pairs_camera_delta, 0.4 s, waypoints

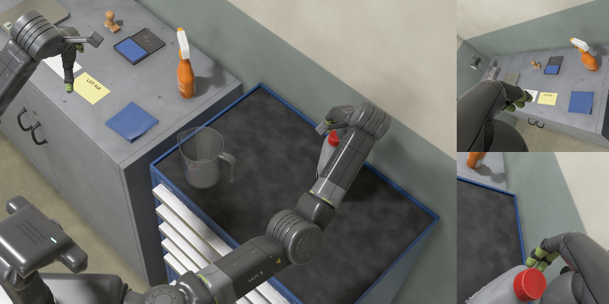R 274 -35 1580, -1 58 81, -19 -80 57, 51, tips 15 14 124, 24 79 126, 7 80 125, -10 40 66, -22 39 59. L -337 -185 1356, -1 58 81, -1 81 -58, 96, tips 15 12 123, 21 -106 124, 4 -106 125, -13 -107 122, -28 -104 102. Camera 1480, 1 -58 -81

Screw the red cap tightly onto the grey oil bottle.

R: position x=+0 y=-2 z=+1 rotation rx=+0.0 ry=+0.1 rz=+0.1 grip=-32 thumb thumb_x=+0 thumb_y=+16 thumb_z=+0 index index_x=+0 index_y=-18 index_z=+0 middle middle_x=+0 middle_y=-17 middle_z=+0 ring ring_x=+0 ring_y=+0 ring_z=-1 little little_x=+0 little_y=+1 little_z=+0 | L: position x=+0 y=+0 z=+0 rotation rx=+0.1 ry=+0.0 rz=+0.0
